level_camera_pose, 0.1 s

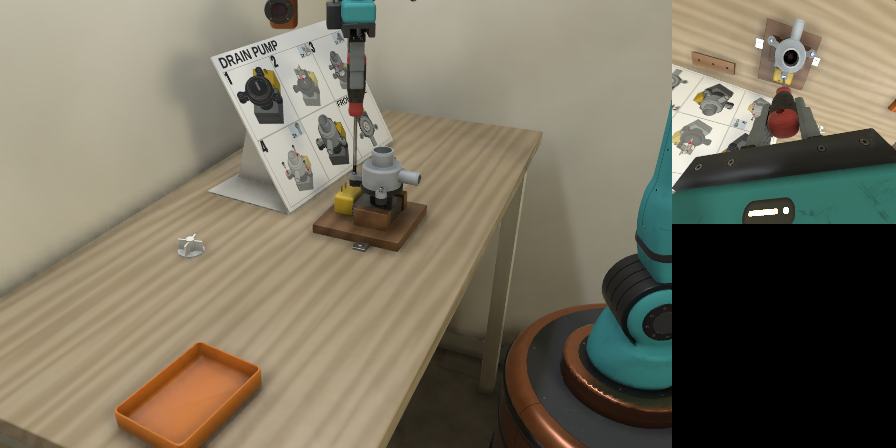R 29 272 990, 0 100 0, 7 0 -100, 32. Camera 526, 0 48 88, 100 0 0
R507568498500600500507500400032

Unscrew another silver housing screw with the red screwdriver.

R507569498500600500566500425022
